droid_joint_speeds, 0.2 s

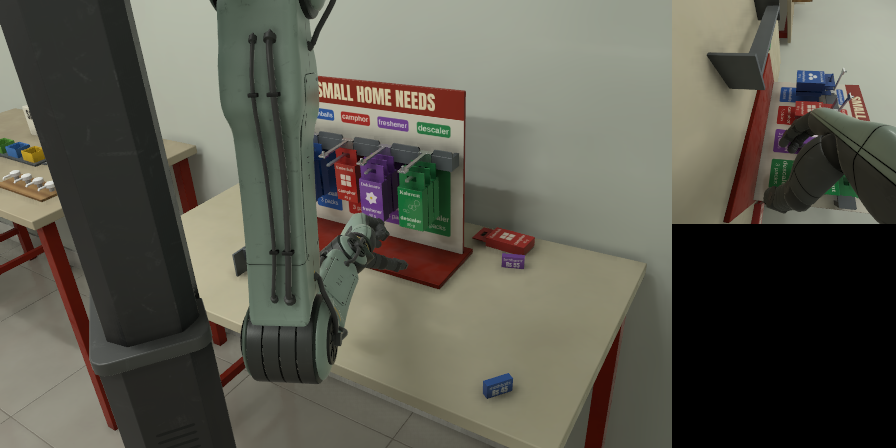R joints -61 -21 100 -42 -11 -15, 344 362 856, 81 22 -55, -13 97 20, 70, tips 20 12 149, 30 101 150, 8 100 150, -13 48 80. Torso joints 752. Base. Camera -78 -659 1522, 26 84 -47, 94 -34 -9

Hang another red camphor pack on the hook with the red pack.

[0.25, 0.03, -0.01, 0.37, -0.31, 0.00, 0.39, 0.000, 0.000, 0.000, 0.000, 0.000, 0.000, 0.000, 0.000, 0.000, 0.000, 0.000, 0.000, 0.000, 0.000, 0.000, 0.00]
